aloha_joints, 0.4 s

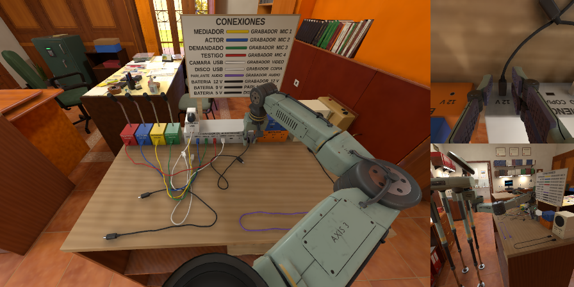R joints 65 97 -82 93 93 -86 27, 791 -158 47, 21 2 -98, -4 100 1, 29. Torso joints 618. Base. Head 0 41. Camera 240 0 506, 75 0 -66, 0 -100 0
[1.126, 1.698, -1.437, 1.622, 1.615, -1.502, 0.468, 0.24, 0.618, 0.000, 0.000, 0.000, 0.001, 0.719]

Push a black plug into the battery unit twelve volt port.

[1.131, 1.702, -1.430, 1.625, 1.620, -1.509, 0.468, 0.23, 0.618, 0.000, 0.000, 0.000, 0.001, 0.719]
